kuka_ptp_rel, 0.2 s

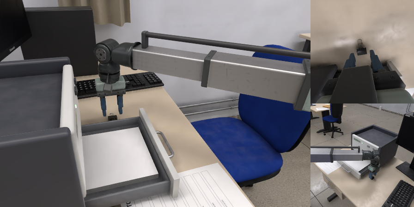R joints -48 90 200 191 0 -90 50, 643 667 781, 0 0 -100, -2 -100 0, 46. Camera -90 747 1231, 82 -27 -50, -30 -95 2

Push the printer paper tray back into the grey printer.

PTP_REL {A1 0.63, A2 2.39, A3 -13.4, A4 -13.3, A5 1.86, A6 -0.66, A7 -0.57}
GRIP(5.9)
